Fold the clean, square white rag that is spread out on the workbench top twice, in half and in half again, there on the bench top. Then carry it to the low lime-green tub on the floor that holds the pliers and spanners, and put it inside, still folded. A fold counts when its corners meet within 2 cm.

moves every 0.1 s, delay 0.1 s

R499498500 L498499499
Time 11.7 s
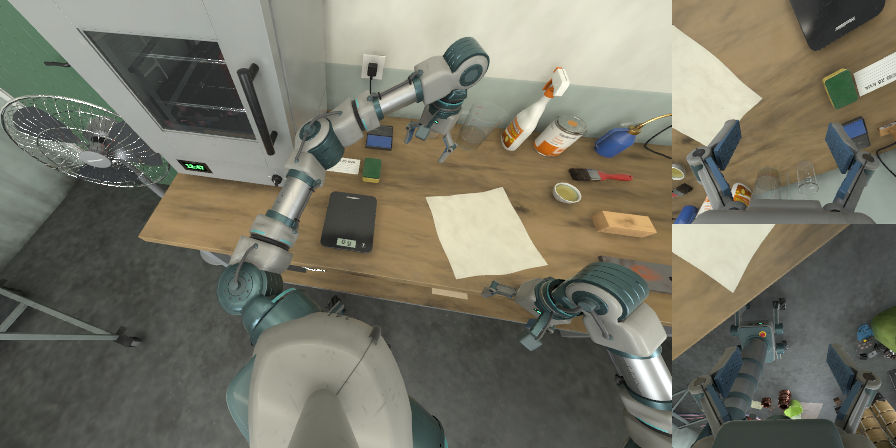C562 R601640269500600500575500434096e629620203 L561614369500600500425500566096e490592352

B500498502
B501492506
R499499499 B503484512
B504476519
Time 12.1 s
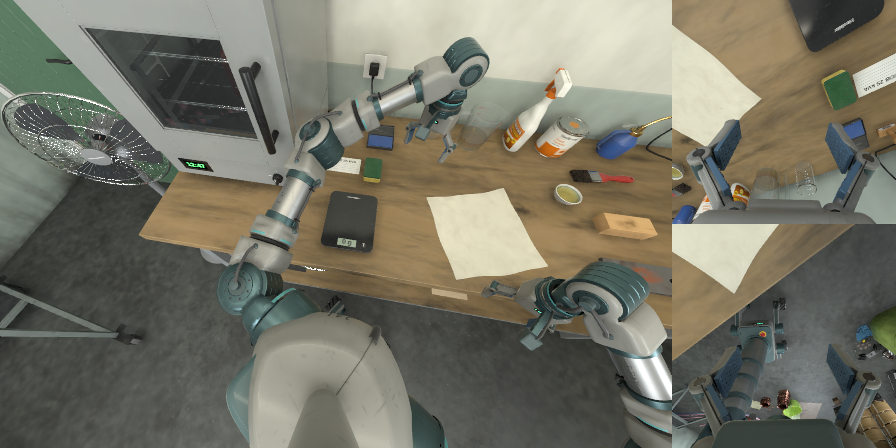C562 R601640269500600500575499434096e630620202 L561614368500600500425500566096e491593352

B505469525
L504497495 B506462530
B508456535
B509451540
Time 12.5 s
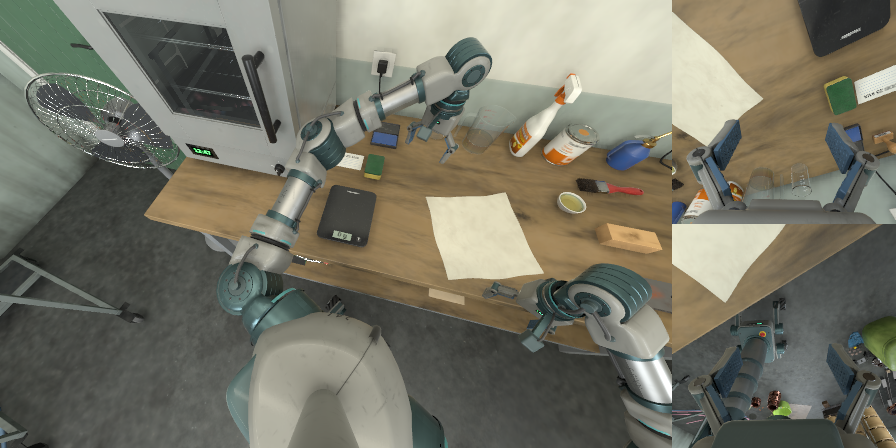C562 R602640268500600500575500434096e629620200 L562614368500600500425500566096e492592352

B510445545
R500499499 B511441548
B513437551
B513435553
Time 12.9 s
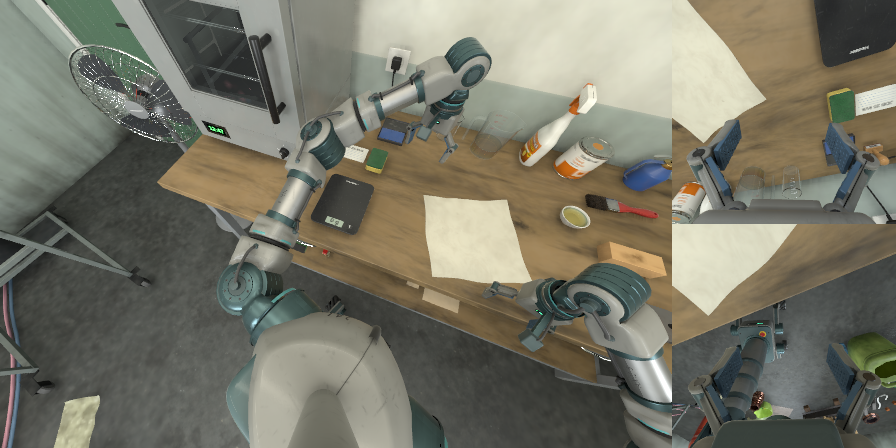C562 R602640268500600500575500434096e627620201 L562614368500600500425500566096e491592353

B513432555
B514431555
B514432555
B513432555
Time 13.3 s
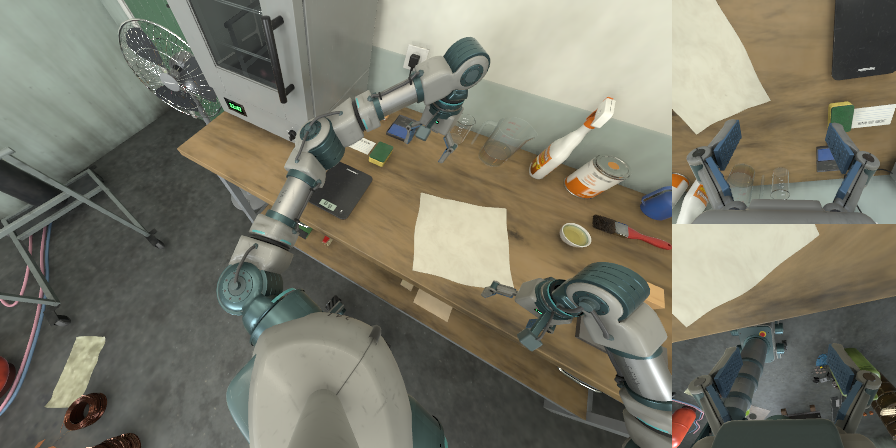C562 R601640269500600500575500434096e626620202 L561614369500600500425500566096e490592354

B513434553
B513436552
B512440549
B510445545
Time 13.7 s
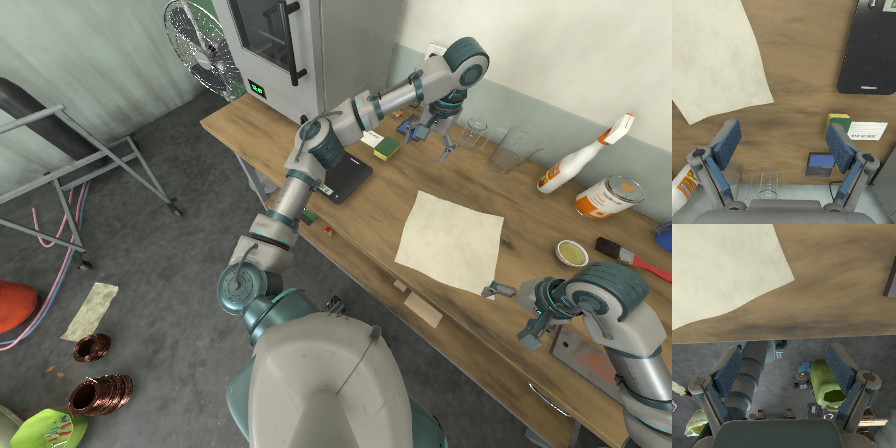C562 R601640269500600500575500434096e626620203 L561614369500600500425500566096e489593355

B509449541
B508454536
B507461532
B506467527
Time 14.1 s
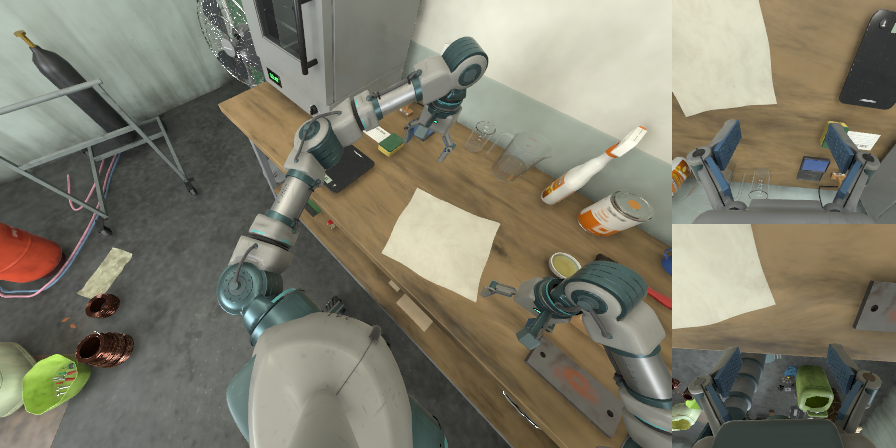C562 R600640270500600500575500434096e626620204 L560614369499600500425499566096e488593355

B505474520
B503483514
B501490508
hold
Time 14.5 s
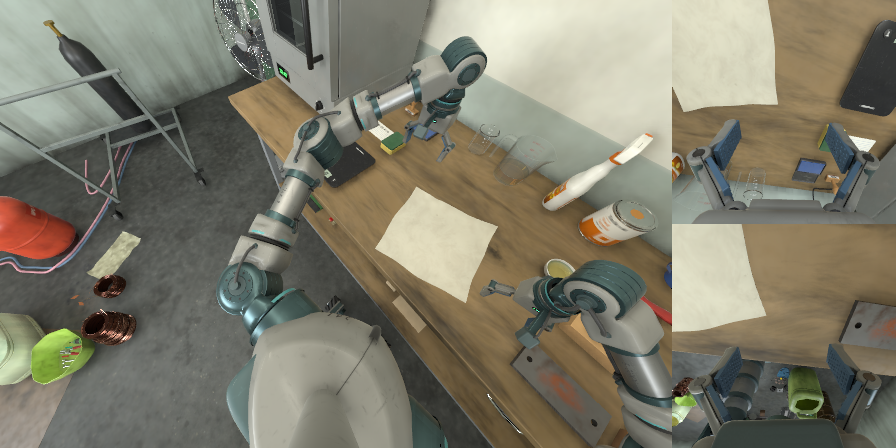C562 R599640270500600500575500434096e627619206 L560614370499600500425499566096e487593354

hold
hold
hold
hold
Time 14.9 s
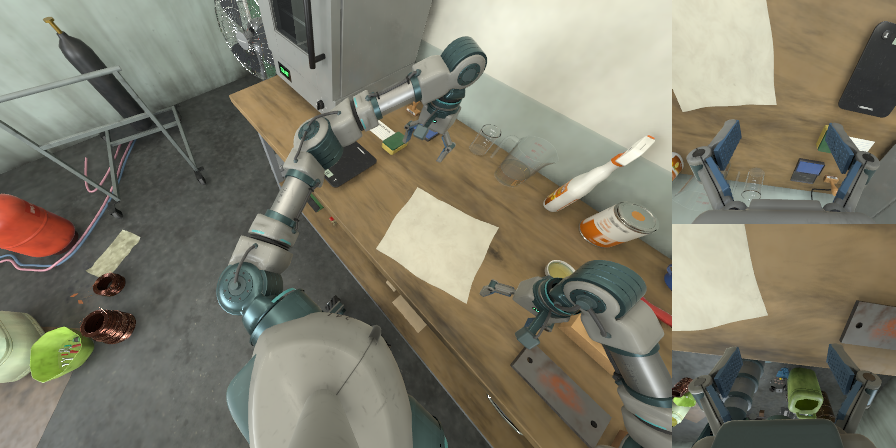C562 R600640270500600500575500434096e629619204 L560614369500600500425500566096e489593353

hold
hold
hold
hold
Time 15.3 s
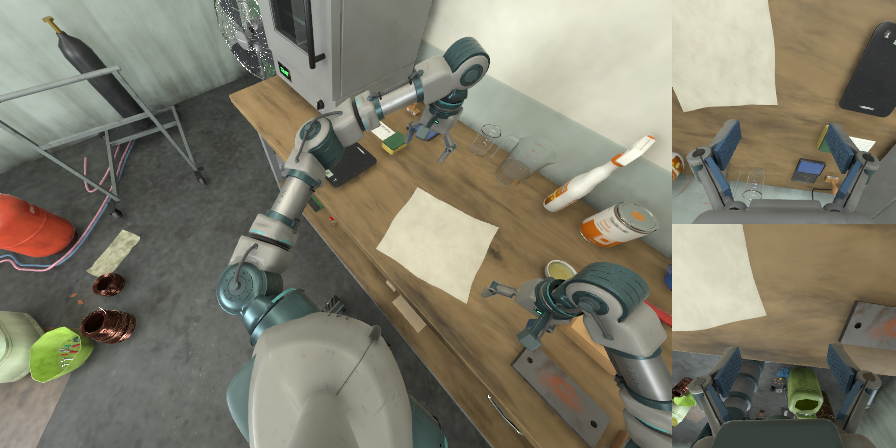C562 R601640269500600500575500434096e629620203 L561614369499600500425500566096e490592352

hold
L499499499
L503501499502501498500
L508503500504503496500
L512505500506505495500
L518506499508507492500e505511501
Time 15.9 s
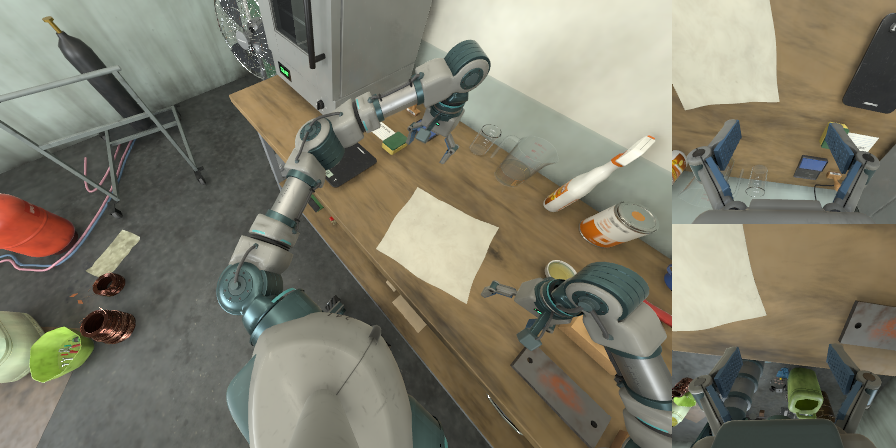C562 R601640269500600500575500434096e629620203 L563615369502600503427500568096e490593352

L524506498511509489500e505514501
Re500502502 L530505497513511487500e505515501
Re500500500 L535504495515513485500e505518501
L539496490517516481500e504518501
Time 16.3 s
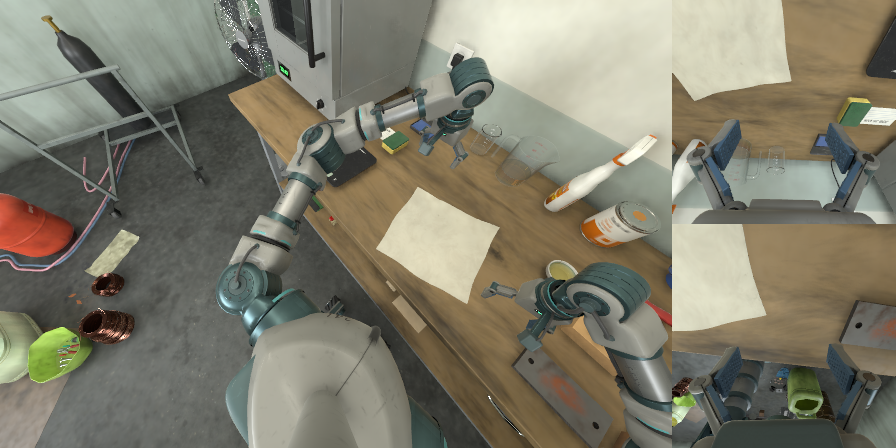C562 R600640269500600500575500434096e629619203 L574618368518597517436498577096e491598353

Re500503501 L539494486519517479500e502522502
L539487485522517477500e499521503
L535486485524516477500e499521503
L530480485526516477500e493519504
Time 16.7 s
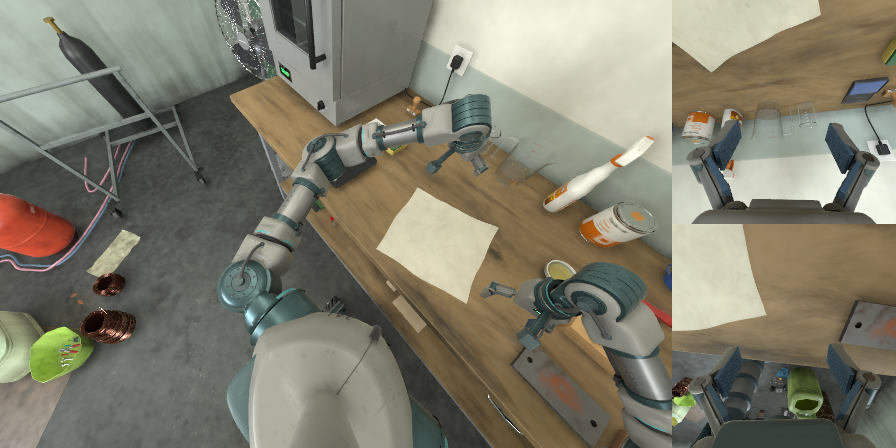C562 R601640269500600500575500434096e629620204 L592616363551579534455490589096e492606354

L522476486531517478500
L516472490539521482500
L512468494548524488500
L506467498554523494500
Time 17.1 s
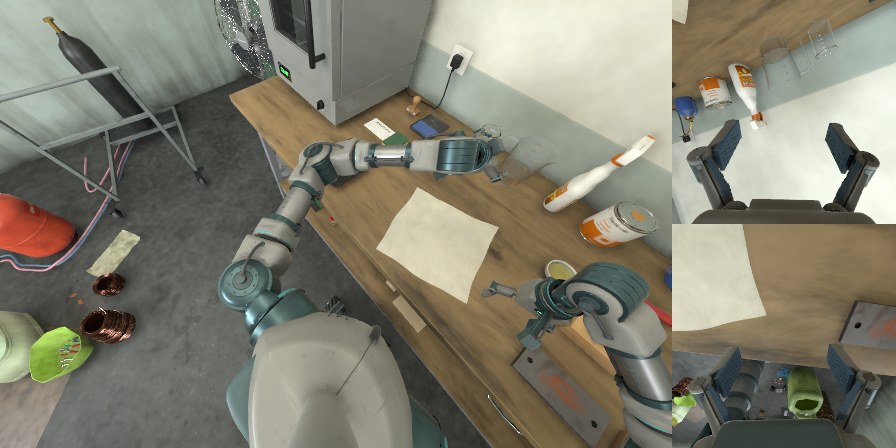C562 R601640269500600500575500434096e629620204 L603606358581539545473458586096e487612356

L501469497556521497500e478502507
L497472494558519498500e479504506
L494476492561517498500e480502505
L491482490560516497500e478501505
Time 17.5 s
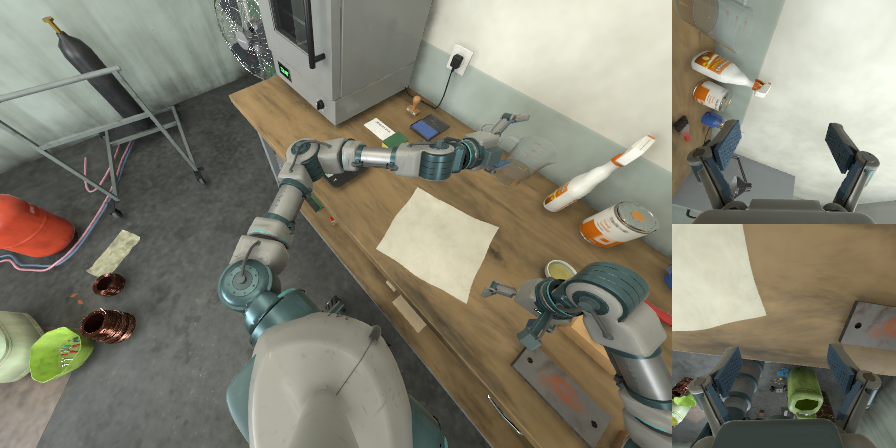C562 R601640269500600500575500434096e629620203 L605593356595501532490405531096e478612359

L488490490556515497500e480501504
L485498490552515497500e482501503
L482507490549516498500
L479518490548516500500
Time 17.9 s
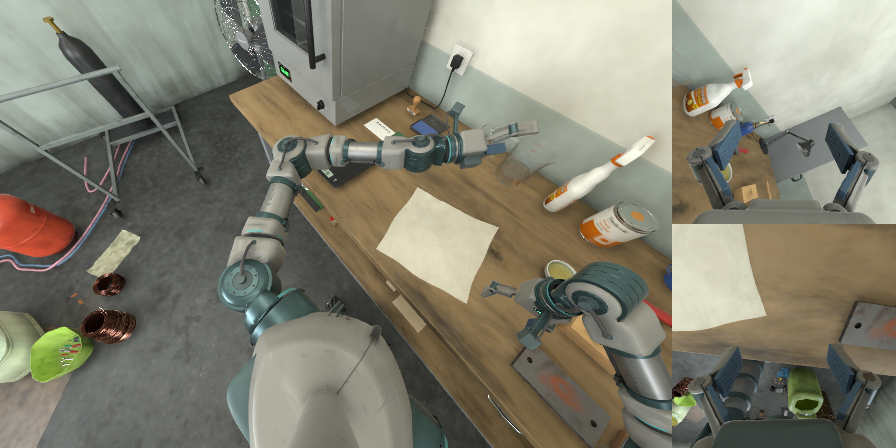C562 R601640269500600500575500434096e629620203 L602589352598482500484414451096e469612361

L476527491546517501500
L474534488543519503500e485498501
L474538481539522506500e492492501
L475539471533525511500e501489500
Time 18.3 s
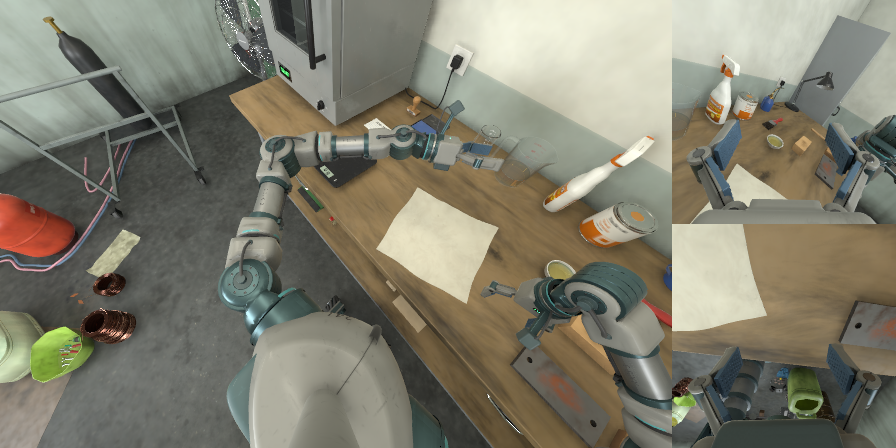C562 R601641269500600500575500434096e630620203 L592600347594496466467464413096e461612361

L476541466528525518500e509485499
Re499498501 L476540466525523523500e514477498
L474542472523519528500e518475496
L472537483523514530500e519475495
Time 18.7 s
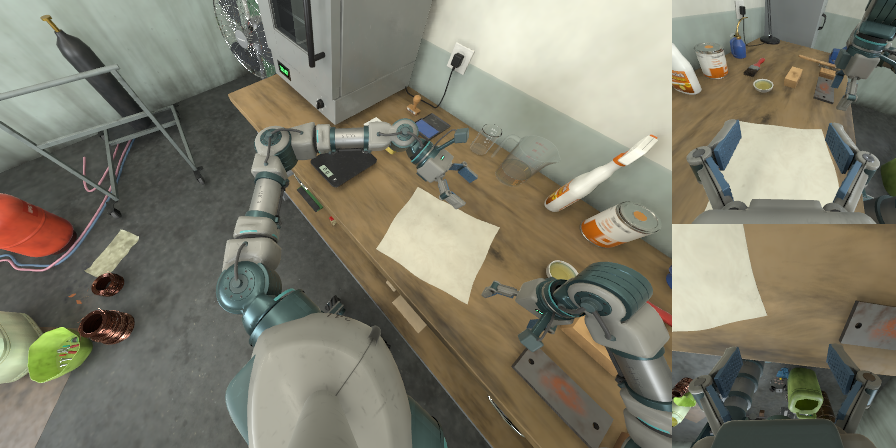C562 R601639269500600500575500434096e629619203 L582618333572536441440491420096e462604360

L471536497524510530500e519477494
L471528508524505528500e518476493
L471521516524501526500e517476492
L473512520523499523500e515478492
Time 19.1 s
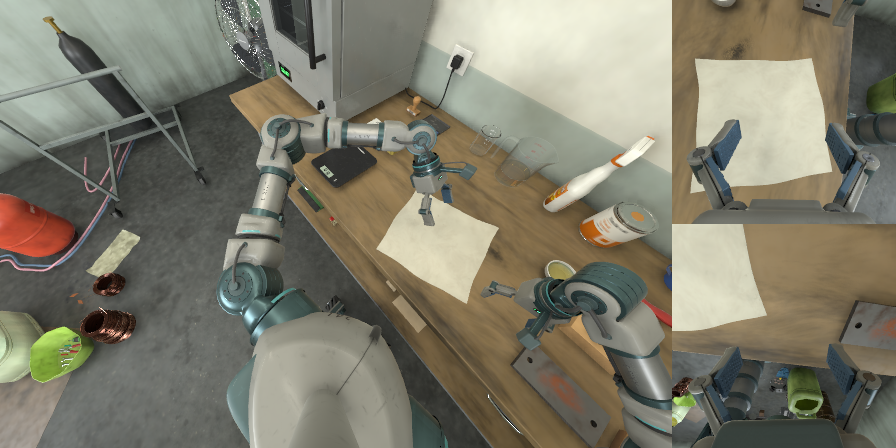C562 R601640269500600500575500434096e629620203 L570634331539579453432489427096e468595359

L475506522521497520500e513483493
L478502522519496517500e511484493
L482499520517496514500e510485493
L486496517514496511500e511489494
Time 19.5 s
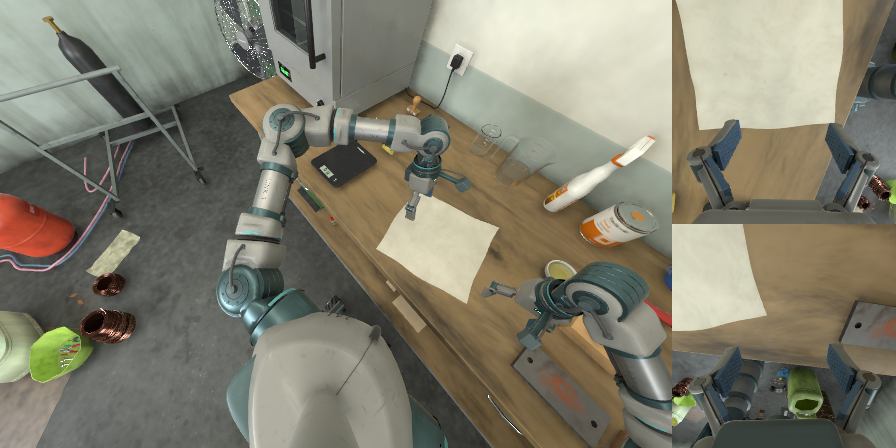C562 R601640269500600500575500434096e629620203 L559638340513597482438494422096e472586356

L488495513511496508500e507493496
L491496509508497506500
L495497504
L498498501
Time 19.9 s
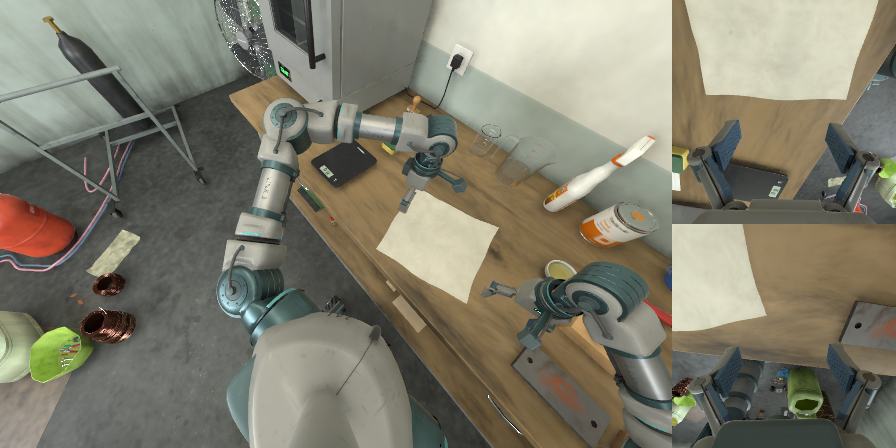C562 R601640269500600500575500434096e629620203 L555637346501600499442499418096e474583354

hold
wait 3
L498498499
hold
L498498499
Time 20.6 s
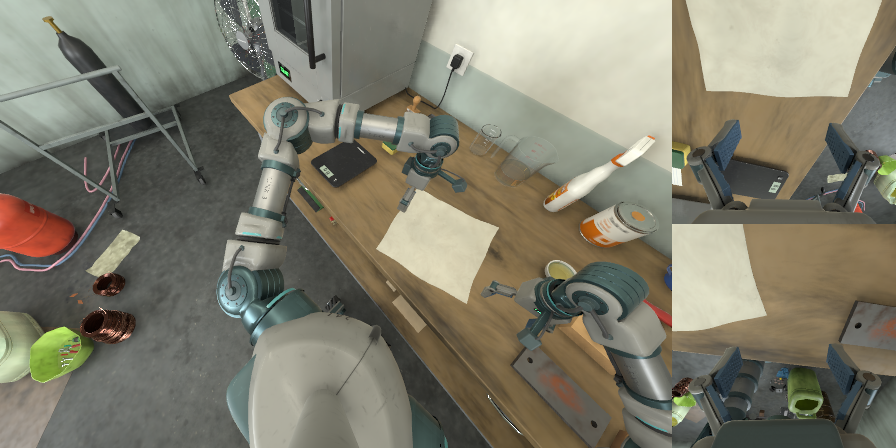C562 R601640269500600500575500434096e629620203 L554637346500600499442499418096e474582354

L498498499
hold
hold
R500499505500506500496e500493503 L500500499500500500496
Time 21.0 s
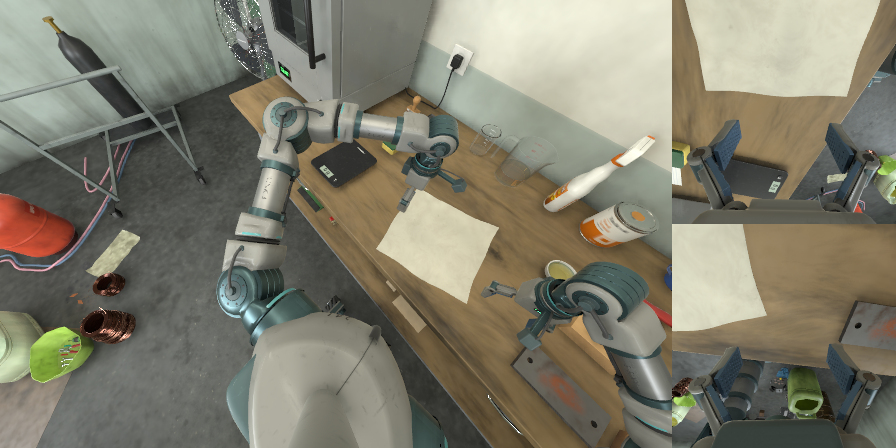C562 R601640269500600500575500434096e629620203 L554637346500600499442499418096e474582354

R502500511500513500491e501488503 L501501499501500500491
R504501515500517500500e500486507 L501503499
R505502518500520500494e500483507 L501504499500500500494
R505501520501523500500e499480509 L501504498
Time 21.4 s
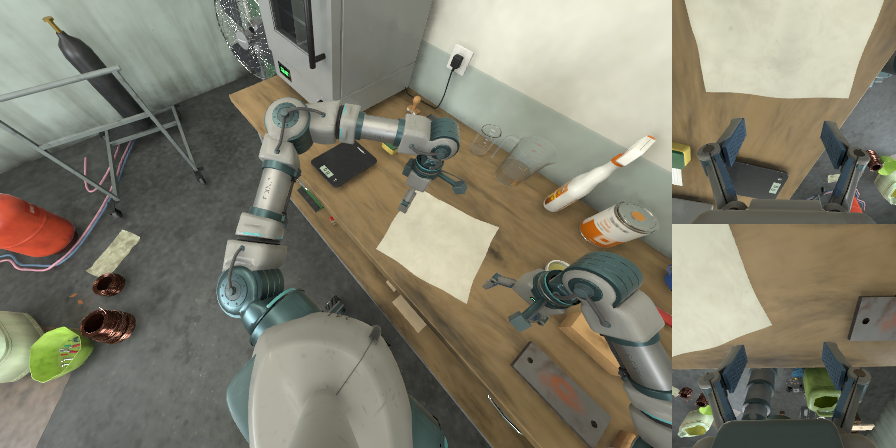C562 R602641274500600499560500420085e629615205 L555638346500600500442500418085e475582354

R505501521501525499492e498480512 L500505498500500500492
R505502522500525499500e498480512 L500505497
R505502523501525500493e497487515 L501504497500500500493
R505502523501526500500e497496517 L502504497
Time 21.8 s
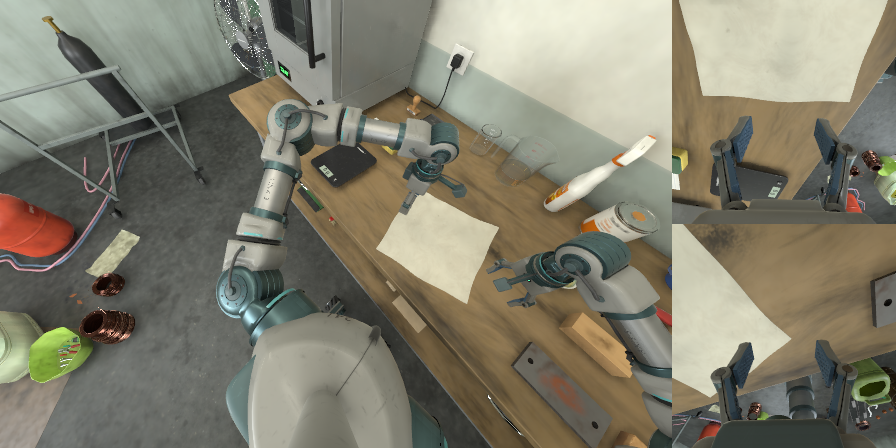C562 R605642284500600499526499403071e629605209 L556640345499600500442500418071e475583354

R505503522501526500493e496498520 L502504498500500499493
R505504522501526499500 L501507498
R506502522501526499493 L501505498500500500493
R505502521500525500500 L501505498
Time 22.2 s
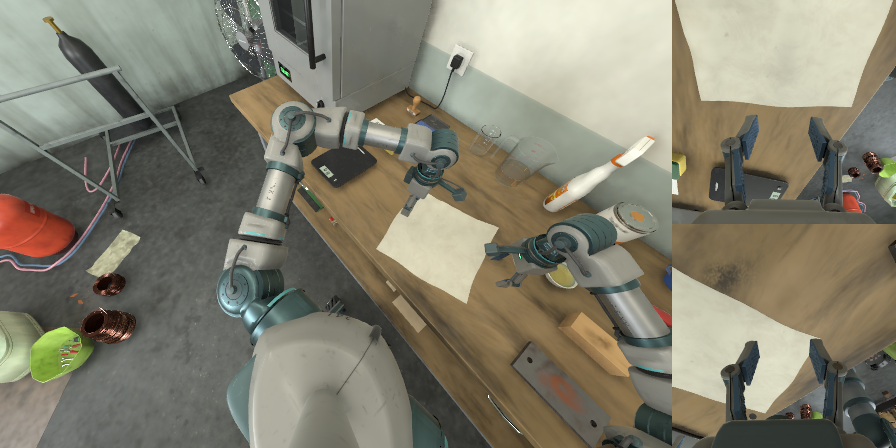C562 R608645294500600500486500401058e627605217 L557644344500600500442500418058e477585354

R505502520500523500496 L501503498500500500496
R504502517501520499500 L501503498
R504501514501517499497 L501502498501500499497
R503500511501514500500 L501501498
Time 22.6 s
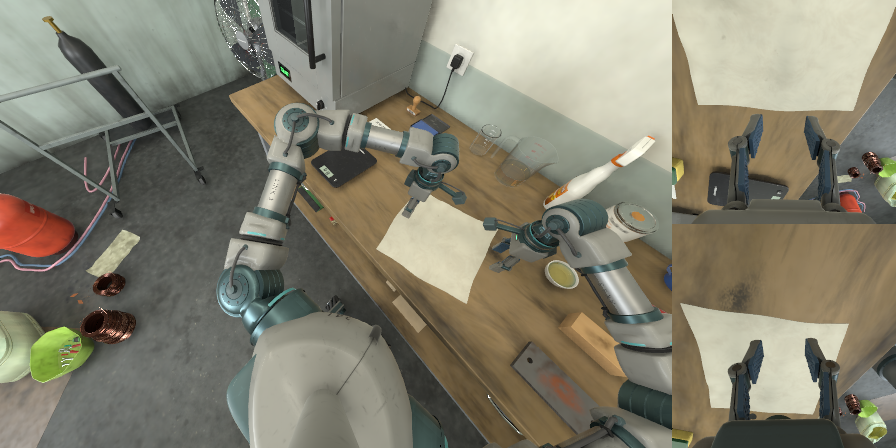C562 R611646303500600499454499411049e625605225 L558646344500600500442500418049e478586354

R501500509501511500500 L500500498500500500500
hold
R500499501500501499500 L499499499
R500498499
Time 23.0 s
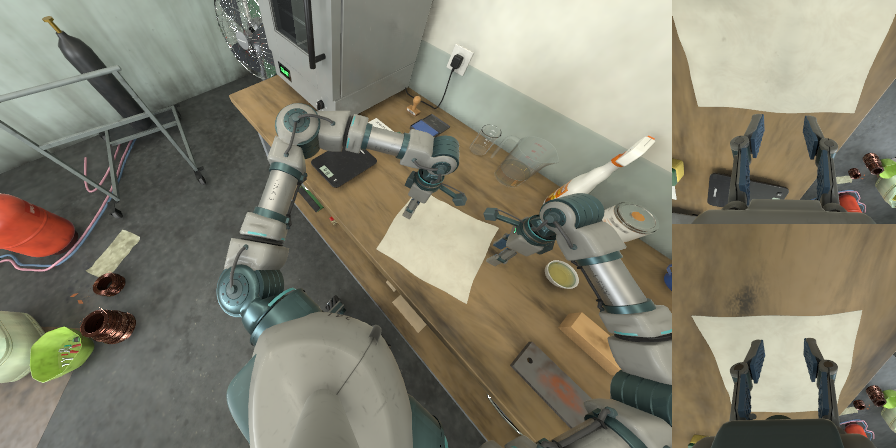C562 R612647306500600500443500418047e624605228 L558647343500600500442500418048e479586354

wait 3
R499498499
R498497498
hold
hold
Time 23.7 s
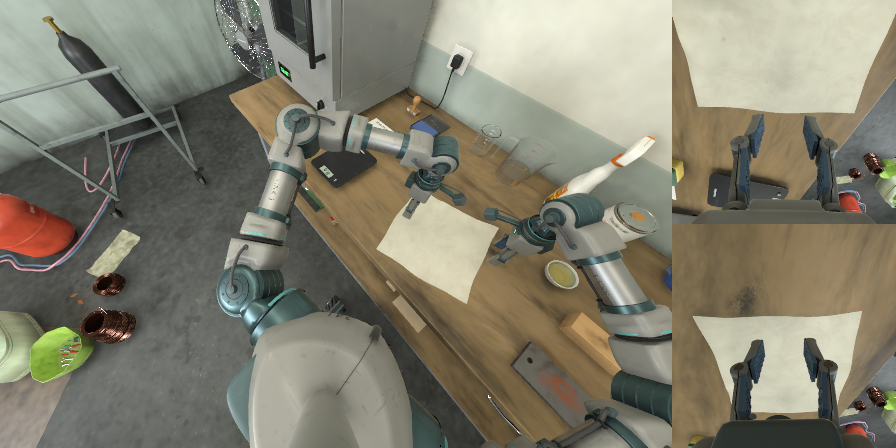C562 R612646306500600500443500418047e624605228 L558647343500600500442500418048e479586354

hold
R499509502 L497509503
R500520505 L495519506500499500500
R500527507 L495526508
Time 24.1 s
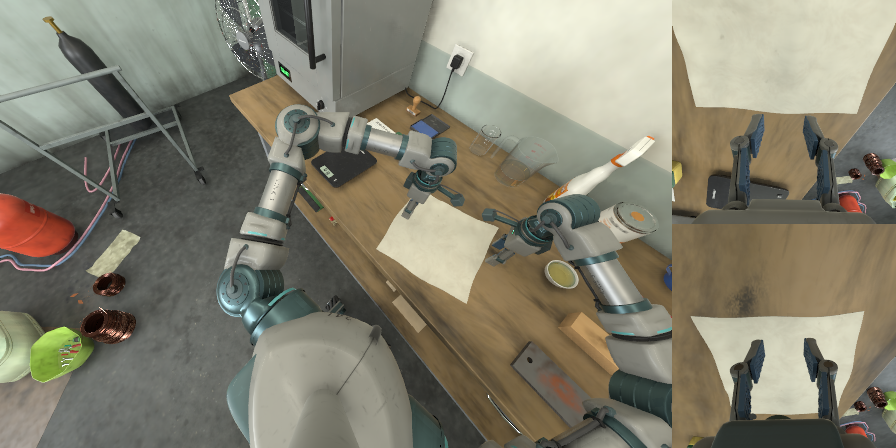C562 R612649307500600500443500418047e624605228 L558650344500600500443500418048e479587355

R500528507500499500500 L496527508499499500500
R499527504 L496526505
R499523503 L497523502
R499518501 L498518501
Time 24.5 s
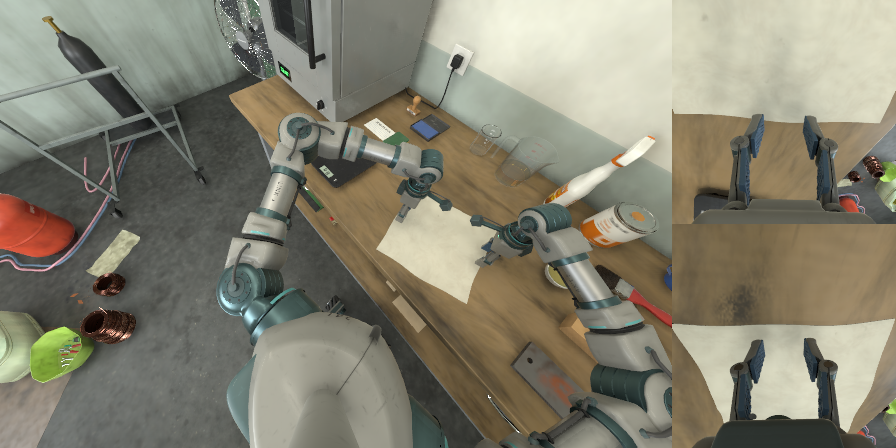C562 R612662309500600499444499417047e624611230 L556662347499600499444499417048e478593356

R499513500 L498513500
R499507499 L499506499
L499501499
hold
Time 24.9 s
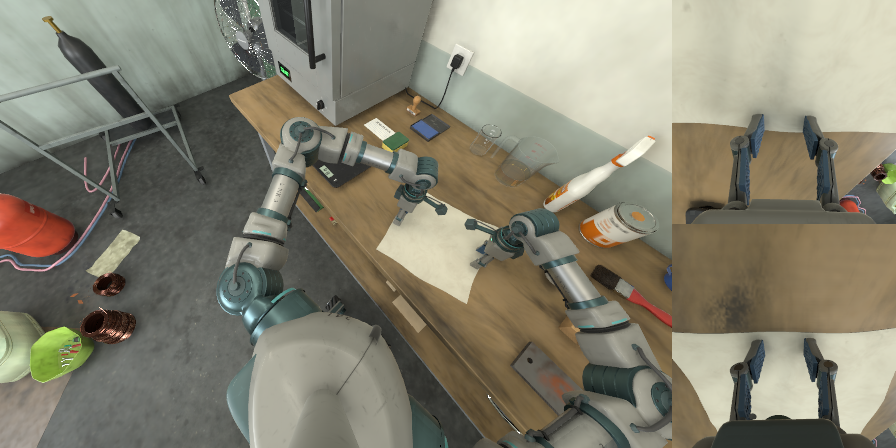C562 R612667310500600499444500417047e623615231 L556667347500600499444499417048e478596357

hold
L499499499
R500500499 L499500499
R500501499 L499501499
R499502499 L500502499
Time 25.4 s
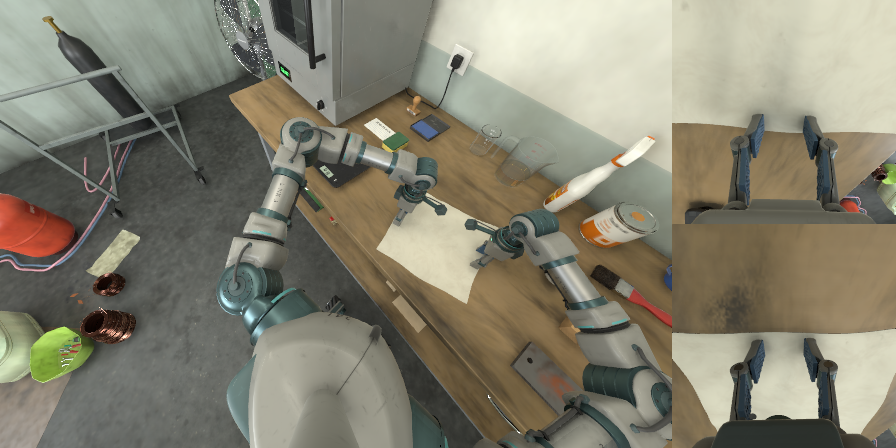C562 R612668310500600500444500417048e624615230 L556668347500600499444499417048e478597357

R499503499500500500490 L500503499500500500490
R500503499 L500503499
R501503499500500500490 L500503498500500500490
R502504499500500500490 L501503499500500500490
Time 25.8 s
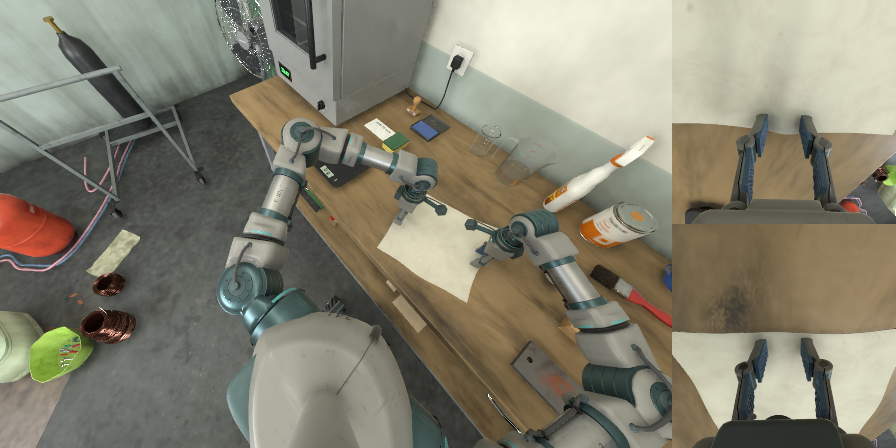C562 R612668310500600500444500417038e624615231 L557668348500600500444500417037e479597358

R502503499500500500490 L501503499500500500490
R501503499500500500490 L500504500500500500490
R500504500500500500490 L499503500500500500490
R499503500500500500490 L499503500500500501490
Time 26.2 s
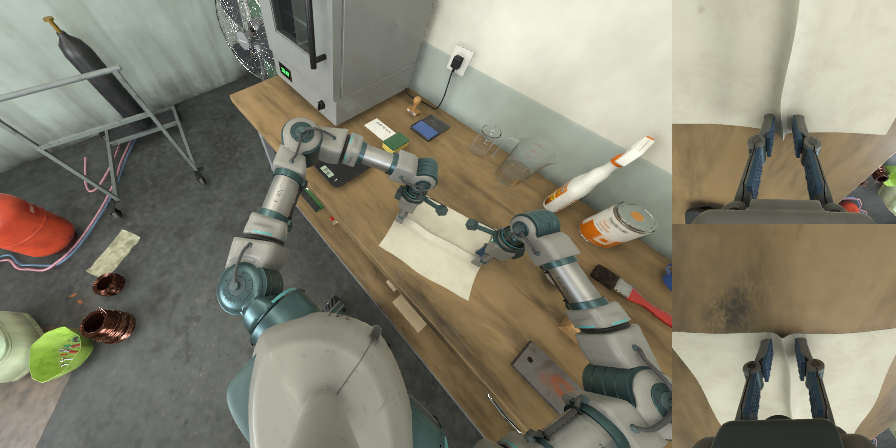C562 R613667310500600500444500417025e624615231 L557667348501600500444500417018e479597358

R499503500500500500490 L499502501500500501491
R500503500500500500491 L499502500500500500494
R500502499500500500494 L500502499
R500502498
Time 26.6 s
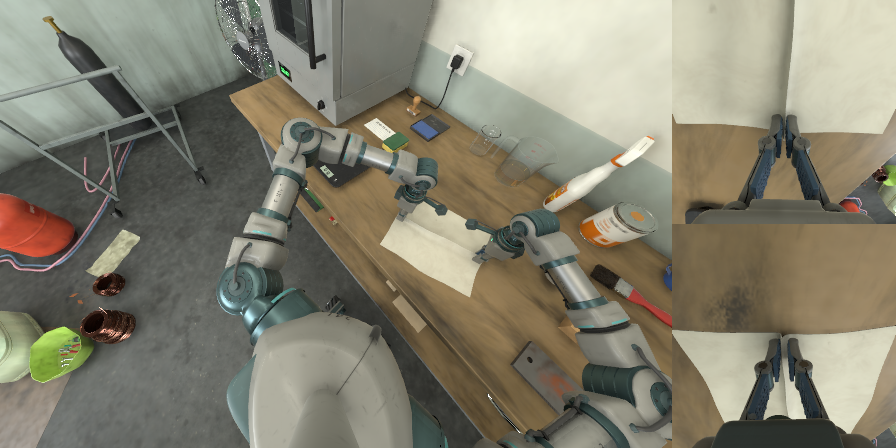C562 R612667310500600500444500417005e624615231 L557667348500600500444500417003e479597357

R501502498 L500502498
hold
R500502499 L499502499
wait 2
R501492501 L501493501
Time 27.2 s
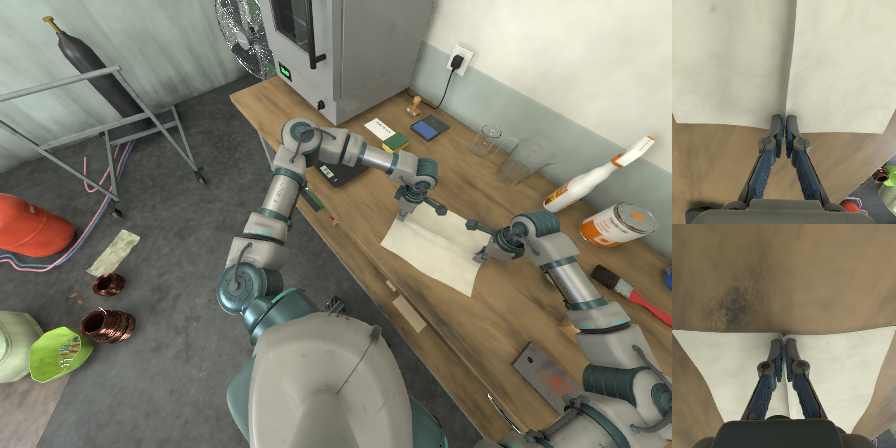C562 R613667310500600500444500417003e624615231 L557667348500600500444500417003e479597357

R502481504 L503482504
R503469506 L505470507
R504462507 L506463508
R506458509 L507459509
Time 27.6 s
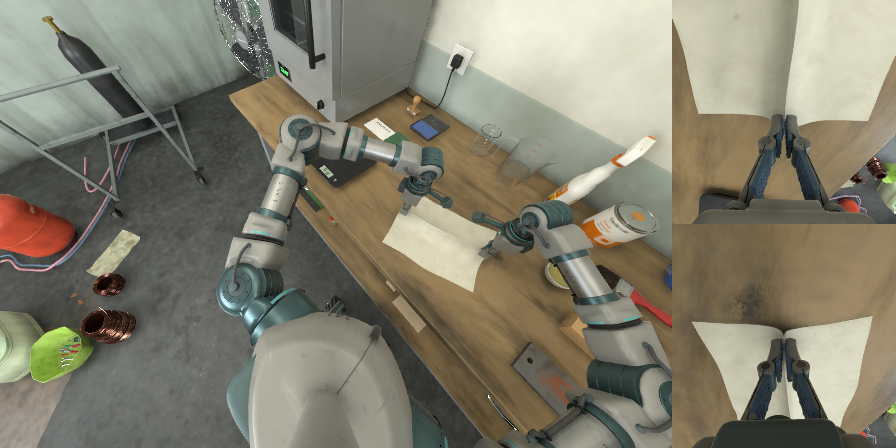C562 R613658312500600500444500417003e623612232 L558659350500600500444500417003e478594356

R508458512 L508458511
R508459516503500498500 L510457515503500498500
R510460519507500495500 L510458519507500496500
R511462520509500493500 L510461519510500494500
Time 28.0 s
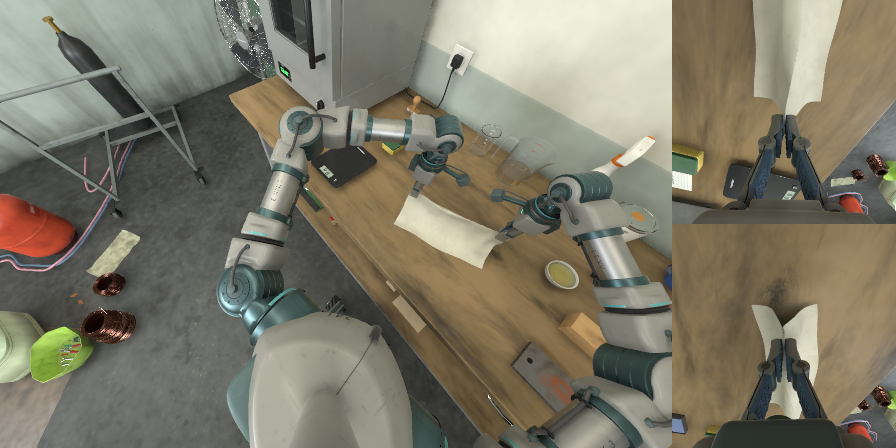C562 R617640318502600503444503417003e619603237 L563640356502600503444503417003e480587354

R511466518511500492500 L509466517512500493500e500483493
R505483506513500491500 L503483506513500492500
R496501491514500491500 L496501492514500491500
R488516479514500491500 L488515479514500490500
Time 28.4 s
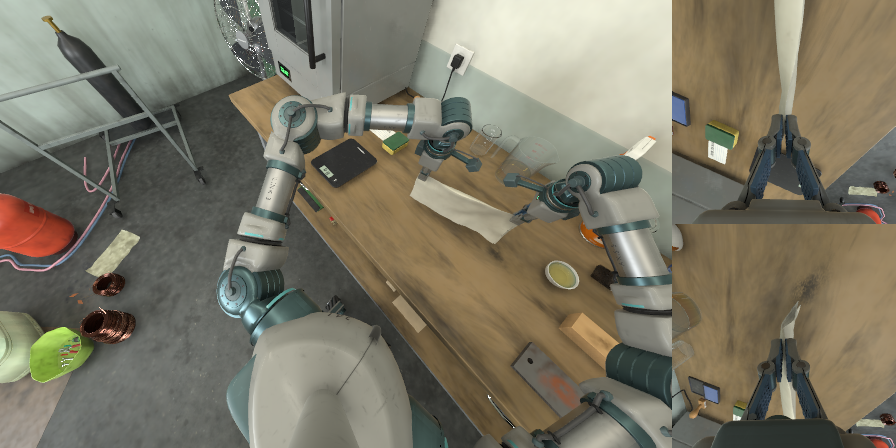C562 R621630323514597520445524420003e619597237 L565630361513597520445524420003e479580351

R484523473513500491500 L482521472513500491500
R482526471512500493500 L480525469511500492500
R481527471510500494500 L481527469510500493500
R481529473507500496500 L482529471507500496500
